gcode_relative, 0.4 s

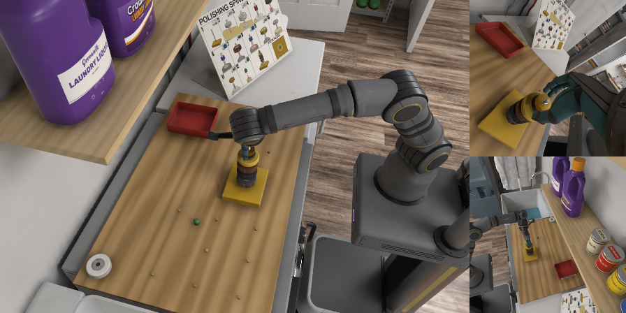R 494 93 183, 1 0 -100, -5 -100 0, 43, tips 13 11 105, 20 67 105, 5 67 105. Base. Camera 400 723 902, 13 -63 -76, -97 -23 3

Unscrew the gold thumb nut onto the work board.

G91 G1 X0.0 Y0.0 Z0.0 A0.0 B0.0 C0.0 S43.3
